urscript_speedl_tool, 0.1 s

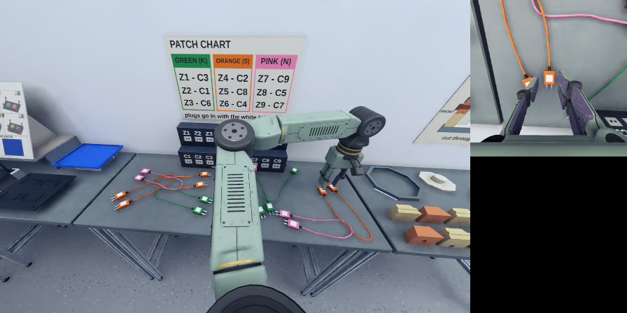R 352 440 397, 0 100 0, -100 0 1, 36. Base. Camera 1359, 0 62 78, 100 0 0

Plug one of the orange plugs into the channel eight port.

speedl(in_tool([-0.007, 0.002, 0.101, 0.04, 0.00, -0.04]), a=5)
rq_move(178)
set_base([0.000, 0.000, 0.00])
